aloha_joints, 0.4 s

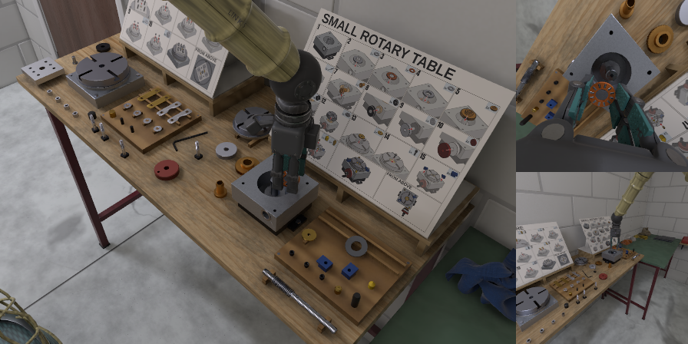R joints 139 19 -22 95 1 -41 39, 715 -571 980, 0 0 -100, 93 37 0, 40. Torso joints 655. Base. Camera 181 -946 1650, 53 45 -71, 65 -76 0
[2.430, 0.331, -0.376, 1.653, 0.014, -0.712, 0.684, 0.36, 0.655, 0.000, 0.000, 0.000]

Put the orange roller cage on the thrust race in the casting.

[2.431, 0.316, -0.339, 1.704, -0.010, -0.667, 0.678, 0.27, 0.655, 0.000, 0.000, 0.000]
